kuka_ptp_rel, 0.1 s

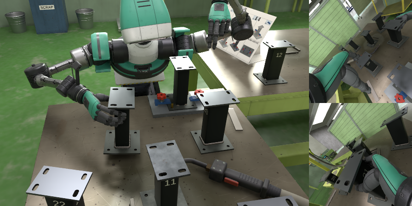R joints 90 71 -48 111 110 -30 59, 660 -150 184, 7 97 -25, 100 -8 -3, 70, tips 5 7 123, 19 93 127, 3 91 125, -13 92 121, -28 93 108. L joints 165 61 -78 102 105 -94 28, 523 211 345, 10 -3 -99, -93 36 -10, 96, tips 15 12 123, 24 -106 124, 7 -106 125, -10 -40 66, -21 -39 60. Torso joints 5. Base. Camera 1452 -189 722, -82 16 -55, 19 98 0

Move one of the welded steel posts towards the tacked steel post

R: PTP_REL {A1 0.74, A2 -0.28, A3 -0.06, A4 -2.47, A5 1.03, A6 -1.04, A7 -1.60}
R: GRIP(55.1)
L: PTP_REL {A1 0.16, A2 -0.16, A3 0.08, A4 -0.30, A5 0.02, A6 -0.15, A7 -0.10}
SET_torso({t1 -1.2})
